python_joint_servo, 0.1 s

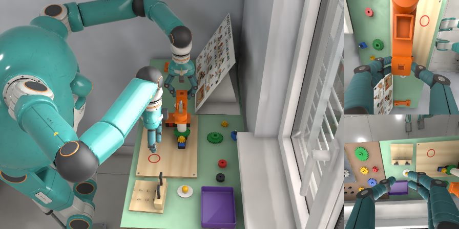R joints 84 85 -49 124 101 -96 -21, 397 -270 262, 0 0 -100, 13 99 0, 25, tips 0 -21 145, 12 21 146, -12 21 146. L joints 108 38 -73 87 -86 91 -115, 504 19 223, 0 1 -100, -99 12 0, 34, tips 0 25 144, 12 -26 147, -12 -26 146. Torso joints 436. Base. Camera 414 -1147 1114, 3 76 -65, 100 -7 -3
right.servo_j([1.470, 1.486, -0.853, 2.168, 1.770, -1.682, -0.370])
right.gripper.move(0.025)
right.move_thumb(0.000, -0.021, 0.145)
right.move_index(0.012, 0.021, 0.146)
right.move_middle(-0.012, 0.021, 0.146)
left.servo_j([1.883, 0.671, -1.283, 1.519, -1.504, 1.596, -2.002])
left.gripper.move(0.034)
left.move_thumb(0.000, 0.025, 0.144)
left.move_index(0.012, -0.026, 0.147)
left.move_middle(-0.012, -0.026, 0.146)
torso.move(0.436)
base.move(0.000, 0.000, 0.000)

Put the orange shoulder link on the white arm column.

right.servo_j([1.470, 1.487, -0.852, 2.168, 1.771, -1.680, -0.370])
left.servo_j([1.851, 0.637, -1.303, 1.513, -1.545, 1.551, -1.990])
left.gripper.move(0.019)
left.move_thumb(0.000, 0.002, 0.135)
left.move_index(0.012, -0.006, 0.140)
left.move_middle(-0.012, -0.005, 0.139)
